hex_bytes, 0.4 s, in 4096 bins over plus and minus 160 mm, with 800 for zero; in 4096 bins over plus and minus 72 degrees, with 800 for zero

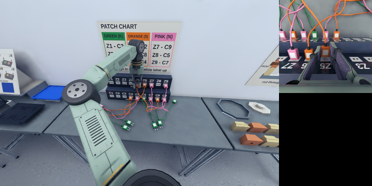R -15 363 546, 1 100 0, -100 1 8, 24. Base. Camera 1360, 0 62 78, 100 0 0

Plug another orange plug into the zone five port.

743807801800800800FFC800800800
